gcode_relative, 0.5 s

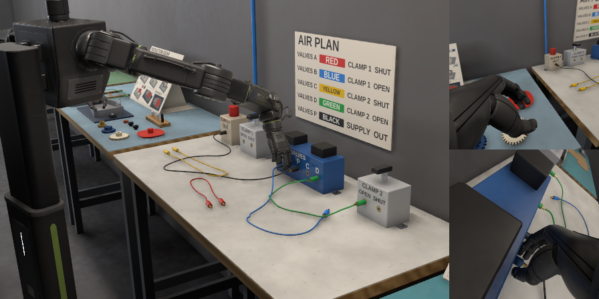R 541 -430 50, 16 21 -96, -35 -90 -26, 20, tips 13 23 105, 19 56 105, 5 56 105, -9 34 55, -18 33 50. L 362 379 151, 4 -59 -81, -97 17 -17, 24, tips 13 -21 104, 20 -58 105, 6 -58 105, -8 -34 55, -18 -33 50. Base. Camera -743 -1594 688, 63 71 -32, 74 -68 -5

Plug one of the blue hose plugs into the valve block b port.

T1 G91 G1 X0.0 Y0.0 Z0.0 A0.0 B0.0 C0.0 S5.3
T1 M100 (thumb) 0.7 8.2 -0.2
T1 M100 (index) 0.0 -8.5 0.1
T1 M100 (middle) 0.0 -6.8 0.1
T2 G91 G1 X0.0 Y0.0 Z0.0 A0.0 B0.0 C0.0 S24.4
